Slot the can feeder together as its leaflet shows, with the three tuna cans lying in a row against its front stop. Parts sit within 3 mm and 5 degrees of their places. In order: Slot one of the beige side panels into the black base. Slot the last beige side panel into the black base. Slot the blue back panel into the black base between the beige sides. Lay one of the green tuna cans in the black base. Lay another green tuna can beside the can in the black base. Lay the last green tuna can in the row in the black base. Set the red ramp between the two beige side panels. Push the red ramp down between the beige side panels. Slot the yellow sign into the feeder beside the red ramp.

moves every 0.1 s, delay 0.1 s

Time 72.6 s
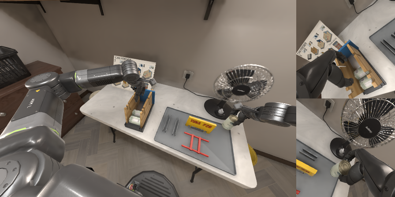C545 R621619328500600500540500592045t515515624i525575625m507575626r490542558l479541552e624521245 L486606359482597485467480408062t515492624i523415626m506415625r490460566l479461559e409557322 E520543

R478467495t502524495i498488498m499487496e500489486
R480478496r500501499
R486485498t502523496
R492493498t502525495i498487497
R496496499t502527494i498486497m500486496
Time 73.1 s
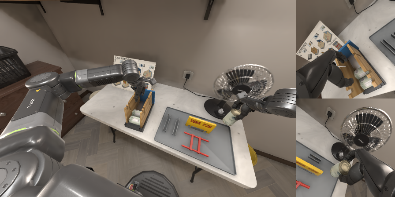C545 R613604326500600500540500592045t515515624i524576626m505575626r490543556l478542551e623515239 L486606359482597485467480408062t515492624i523415626m506415625r490460566l479461559e409557322 E520543

Rt502528494
Rt502530493i499485497m500485495 L499499499
hold
hold
R487494498500497500500 L502486499499501499500t500502500i500497500m500497500
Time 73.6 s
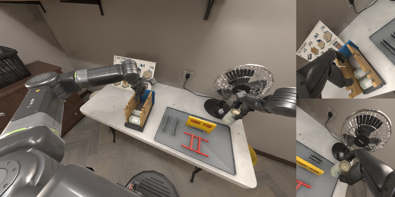C546 R612604326500600500540500592045t515515624i524575625m505575625r490543556l478542551e623515239 L485606359482597485467480408062t515492624i523415626m506415625r490460566l479461559e409557322 E520543

R473489496500493500500e500499498 L506475498497502496500t500508500i500492500m500492500
R460483494501490500500e501499496 L515474493492504489500
R453481492500488499500e498495498 L524482489487506482500
R448479492500487500500t502529494i498486497m500486496e496494501 L530488487484507478500
R447479492500487500500e495495504 L532491487483507477500
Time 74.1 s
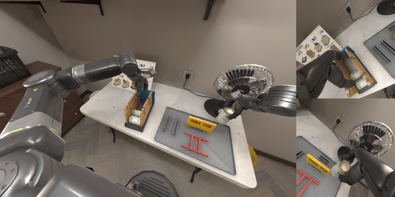C545 R598599324500600500528500596045t515515624i525575625m506575625r490543556l478542551e623513238 L492598357495597475459475412077t515499624i523407626m506407625r490460566l479461559e409556322 E520543

R448479492500487500500e494493506 L532493487483507477500
R448478491500487500500e494496508 L533494487483507477500
R448478491500487500500t502527494e492494510 L533495487483507477500
R449479491500487500500e491495512 L533495487483507477500
R454481492500488500500e492497513 L533494487483507477500
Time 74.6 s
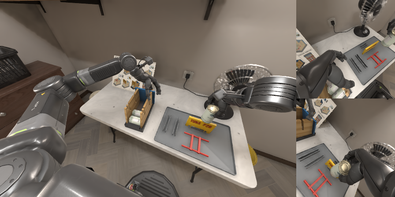C546 R571588320501600500506500600045t515515624i524575625m506575625r490543556l478542551e620510241 L510594350525581447438472427078t515500624i523407626m506407625r490460566l479461559e412563323 E520543

R461485493500490501500e492497512 L533495487483507477500
R472488495500493501500 L535495486483507477500
R481491496500495500500 L535495486483507477500
R490495497 L536495486483507477500
L536496484484507477500
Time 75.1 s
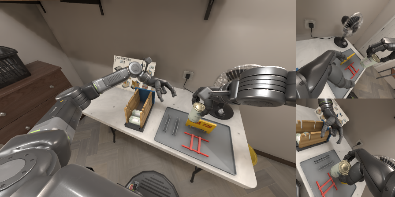C546 R554582317501600500490500600045t515515624i524575625m506575625r490543556l478542551e615508246 L528590342543547423420481444078t515500624i523407626m506407625r490460566l479461559e422577324 E520543

R500499499500500501500 L535497481485507479500
L533497477486506482500
L529498473489504486500
L524499471493502491500e515518492
L519500469
